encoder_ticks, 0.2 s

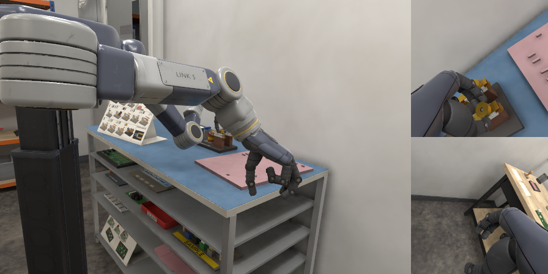R joints 65 98 -94 113 64 -60 58, 492 -240 175, 1 0 -100, 100 0 1, 49, tips 15 14 125, 24 79 126, 6 78 125, -10 40 66, -21 40 60. L joints 21 45 46 90 -15 -88 -31, 414 586 111, 0 1 -100, -75 -66 -1, 22, tips 15 -28 124, 24 -66 126, 7 -64 125, -10 -40 66, -21 -39 59. Torso joints 618. Base. Camera 366 -798 428, -2 97 -25, 100 3 4
2786,3158,977,3333,2777,1365,2704,49,15,14,125,24,79,126,6,78,125,-10,40,66,-21,40,60,2291,2559,2576,3078,1877,1049,1691,22,15,-28,124,24,-66,126,7,-64,125,-10,-40,66,-21,-39,59,618,0,0,2048

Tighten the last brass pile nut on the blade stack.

2786,3157,976,3332,2776,1365,2704,49,15,14,124,24,79,126,6,78,125,-10,40,66,-22,40,59,2405,2610,2561,2979,2034,925,1384,0,17,-49,117,22,-54,122,6,-52,121,-10,-40,64,-21,-39,57,619,0,0,2048
